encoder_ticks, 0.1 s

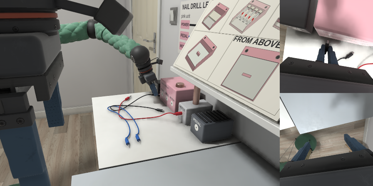R joints -66 82 94 116 100 -116 20, 476 -666 279, 0 0 -100, 0 -100 0, 110. L joints 98 27 -103 101 -106 74 -102, 832 -6 52, 36 1 -93, 1 -100 0, 11. Torso joints 509. Base. Camera 530 -870 411, 23 90 -37, 97 -25 -1
1297,2984,3118,3369,3183,732,2281,110,3166,2353,872,3193,841,2886,890,11,509,0,0,2048

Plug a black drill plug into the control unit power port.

1297,2983,3119,3369,3183,732,2281,110,3165,2352,872,3189,840,2884,886,0,509,0,0,2048
